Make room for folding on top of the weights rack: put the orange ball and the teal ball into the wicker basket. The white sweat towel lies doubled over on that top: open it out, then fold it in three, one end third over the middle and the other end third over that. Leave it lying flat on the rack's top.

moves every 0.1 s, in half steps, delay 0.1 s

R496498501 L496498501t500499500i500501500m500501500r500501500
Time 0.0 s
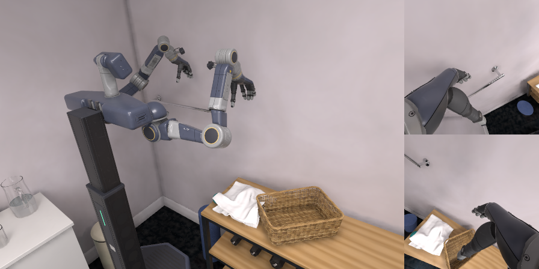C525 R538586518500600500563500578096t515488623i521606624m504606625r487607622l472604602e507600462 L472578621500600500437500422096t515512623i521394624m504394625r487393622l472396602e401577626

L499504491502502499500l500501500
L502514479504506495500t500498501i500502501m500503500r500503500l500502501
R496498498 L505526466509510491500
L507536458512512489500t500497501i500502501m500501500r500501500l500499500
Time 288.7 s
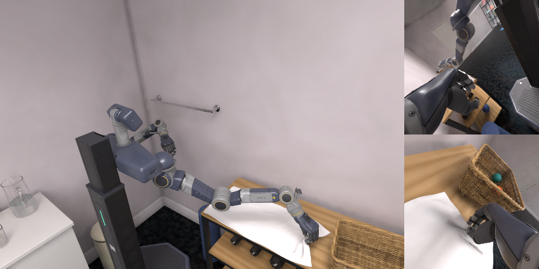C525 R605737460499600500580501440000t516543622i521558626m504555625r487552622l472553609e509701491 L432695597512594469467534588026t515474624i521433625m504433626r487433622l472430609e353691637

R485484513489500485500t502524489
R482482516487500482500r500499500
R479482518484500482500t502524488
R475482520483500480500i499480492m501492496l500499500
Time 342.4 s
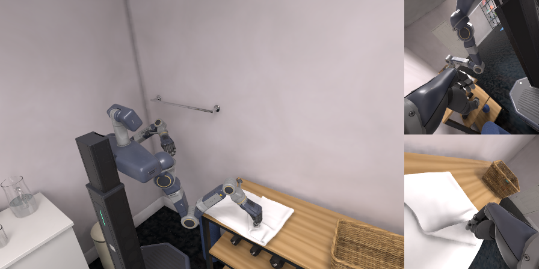C525 R549735489501600499594499467000t513557619i521548625m503550625r487551622l473553610e467736504 L432695597512594469467534588026t515474624i521433625m504433626r487433622l472430609e353691638

R506492498502498506500t503479505i501519503m500519502r500518502l497520502
R513490498504496512500t500457506i502530502m500532502r499529501l500528500
R519490496505496516500t500457507i501535502m500527501r501521499l501521499
R522490496506494518500i500525502m501515500l501512498
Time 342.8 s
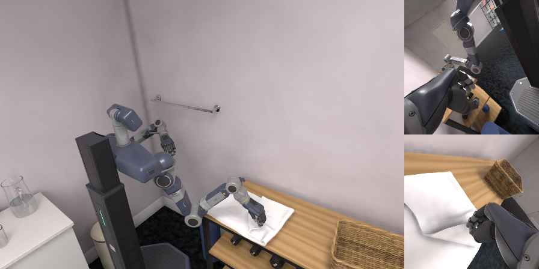C525 R553733488491600502595509470042t513521625i523578626m503578626r487578622l472581610e475733503 L432695598512594469467534588026t515474624i521433625m504433626r487433622l472430609e353691638

R520490498507494520500t502483500i498512499m501508499r501508499l501507499
R515492497508494521500
R510496497506494523500
R508502497506492523500i500501500
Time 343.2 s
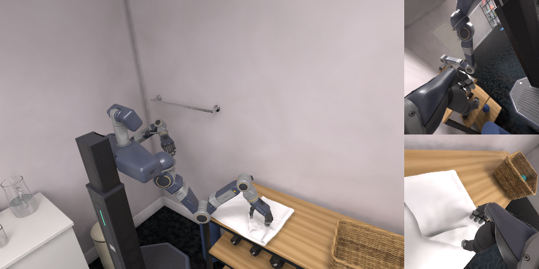C525 R555732488476597506594525475060t515510625i521584625m504584626r488585622l473587610e487726502 L432695597512594469467534588026t515474624i521433625m504433626r487433622l472430609e353691638

R504506499505492521500
R502516499505492521500
R499524498506492518500
R490524500504496512500
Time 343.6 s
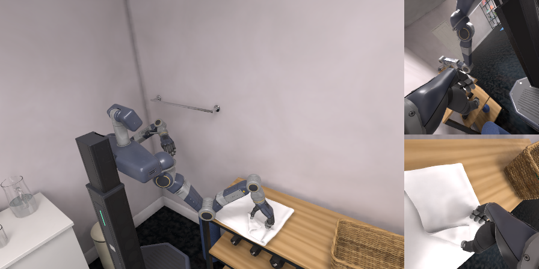C525 R555736488459591508589541483061t515509624i521584625m504585626r488585622l473587610e492723501 L432695597512594469467534588026t515474624i521433625m504433626r487433622l472430609e353691638

R482518503
R475510503
R471502504
R469498505
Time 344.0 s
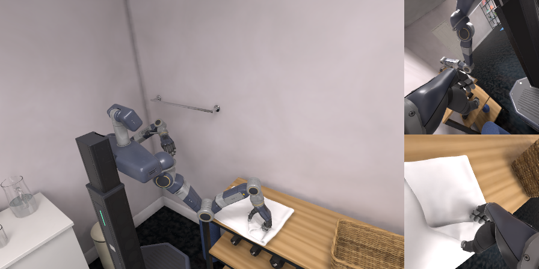C525 R551739489459591508589542482061t515509624i521584625m504585626r488585622l473587610e488725501 L432695597512594469467534588026t515474624i521433625m504433626r487433622l472430609e353691638

R470500502
R470500502
R469496505
R469492505e490504527
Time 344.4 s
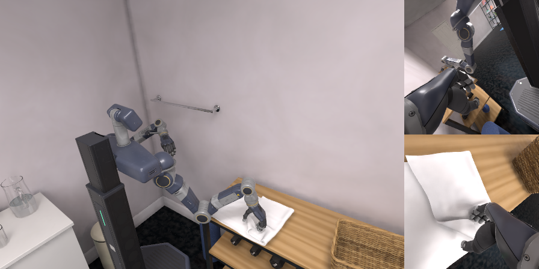C525 R544738490459591508589542482061t515509624i521584625m504585626r488585622l473587610e484728502 L432695597512594469467534588026t515474624i521433625m504433626r487433622l472430609e353691638

R471492504e500494564
R474494504e502490570
R478494504e502490553
R483494500e502492533
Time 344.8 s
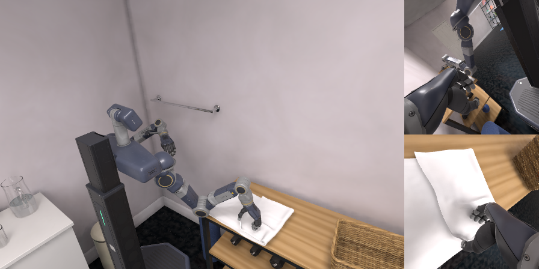C525 R539737491459591508589542482061t515509624i521584625m504585626r488585622l473587610e484727515 L432695598512594469467534588026t515474624i521433625m504433626r487433622l472430609e353691638

R488496501
hold
R497500500
hold
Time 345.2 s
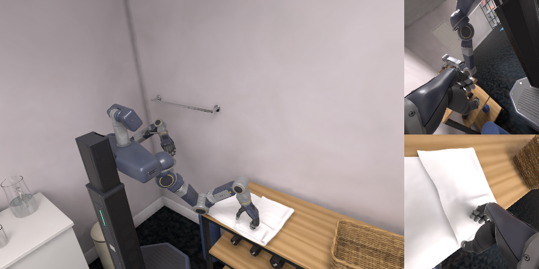C525 R537737491459591508589542482061t515509624i521584625m504585626r488585622l473587610e483727516 L432695597512594469467534588026t515474624i521433625m504433626r487433622l472430609e353691638

hold
R498498497499502498500
R496500495499506496500
R498502494497510492500
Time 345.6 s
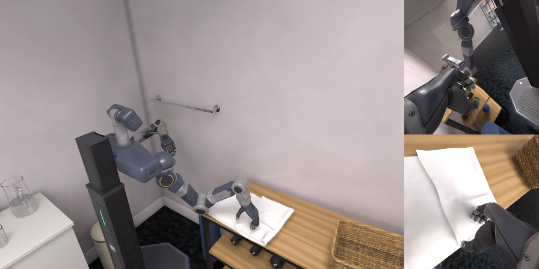C525 R537737490461592509589540479061t515509624i521584625m504585626r488585622l473587610e482727516 L432695597512594469467534588026t515474624i521433625m504433626r487433622l472430609e353691638

R499504491495514489500
R501504487495516486500
R503504483495518486500
R508504480495518486500
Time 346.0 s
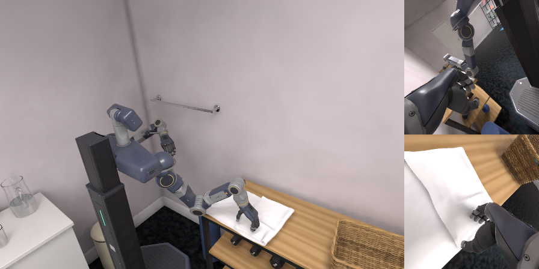C525 R539738487471595509589530467061t515509624i521584625m504585626r488585622l473587610e478730517 L432695597512594469467534588026t515474624i521433625m504433626r487433622l472430609e353691638

R509504479495518486500
R511504477495520486500
R514506478495518486500
R518506477495516489500
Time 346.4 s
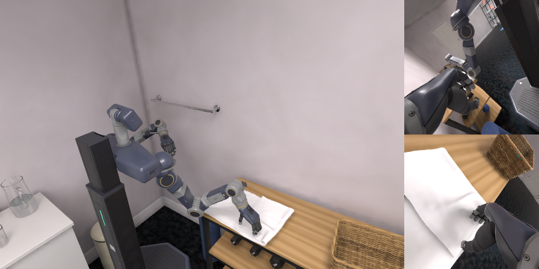C525 R542740483481598509587521455061t515509624i521584625m504585626r488585622l473587610e475731516 L432695597512594469467534588026t515474624i521433625m504433626r487433622l472430609e353691638

R520504476496516491500
R520504476497514492500
R520502476496512495500
R521498475498506497500
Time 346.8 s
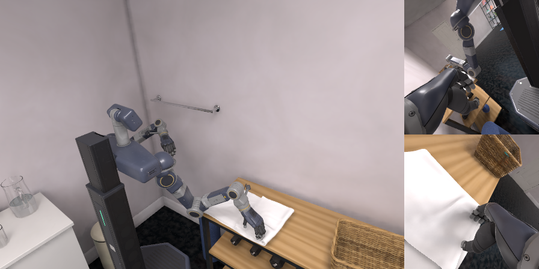C525 R547741477487599508582515445061t515509624i521584625m504585626r488585622l473587610e476731516 L432695597512594469467534588026t515474624i521433625m504433626r487433622l472430609e353691638

R522496476e522486504
R522500476
R522500476
R521500478
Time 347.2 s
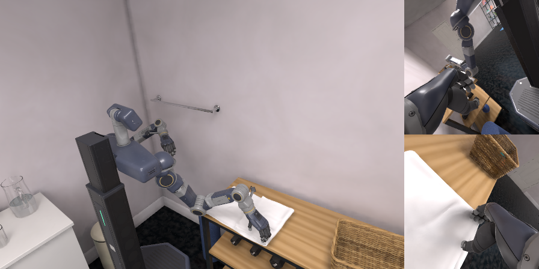C525 R552741473487599508582515445061t515509624i521584625m504585626r488585622l473587610e481728516 L432695598512594469467534588026t515474624i521433625m504433626r487433622l472430609e353691637

R522496479
R521492482
R515490484
R510492490
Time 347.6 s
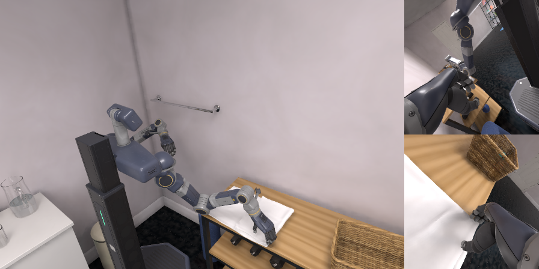C525 R557740469488599508582515445061t515509624i521584626m504585626r488585622l473587610e486725514 L432695597512594469467534588026t515474624i521433625m504433626r487433622l472430609e353691637

R505494494
hold
hold
hold
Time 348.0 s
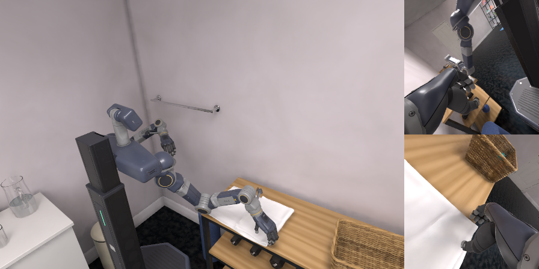C525 R558739468488599507582514445061t515509624i521584625m504585626r488585622l473587610e487724514 L432695597512594469467534588026t515474624i521433625m504433626r487433622l472430609e353691637

hold
R499496498 L497498500
R499488498e501490502 L497488500e501490502
R499472498e500474503 L497472500e501474502
R497458500e500462500 L499460498e503460500
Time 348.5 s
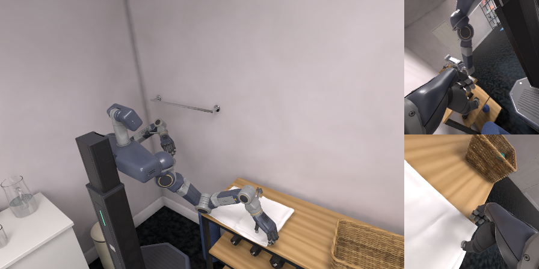C525 R558737468488599507582514445061t515509624i521584626m504585626r488585622l473587610e488722514 L432693598512594469467534588026t515474624i521433625m504433626r487433622l472430609e353688638

R497452500e501456502 L499454498e503456500
R497452500e501456502 L497452500e503456500
R500460500e498460501 L497460500e500460500
R500476500e494472499 L497476500e499472498
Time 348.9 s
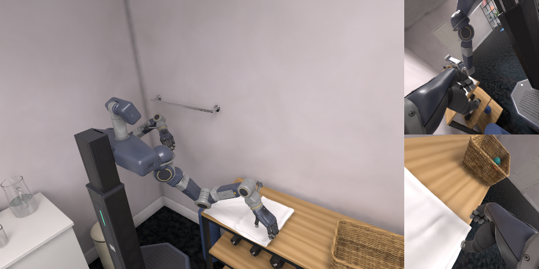C525 R558726468488599507582514445061t515509624i521584625m504585626r488585622l473587610e488712514 L432682598512594469467534588026t515474624i521433625m504433626r487433622l472430609e353678638

R497492500
hold
hold
L499498498
